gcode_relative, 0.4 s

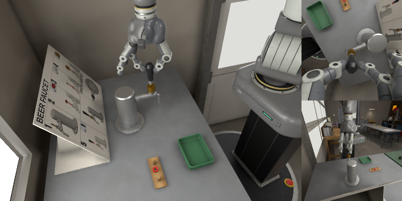R 432 -193 256, 0 0 -100, 82 -57 1, 20, tips 0 -23 174, 30 95 176, 0 20 177, -30 95 176. Camera 647 355 678, -25 -67 -70, -91 41 -6

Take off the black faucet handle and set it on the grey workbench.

G91 G1 X0.4 Y0.9 Z0.4 A-0.1 B0.0 C39.6 S5.2
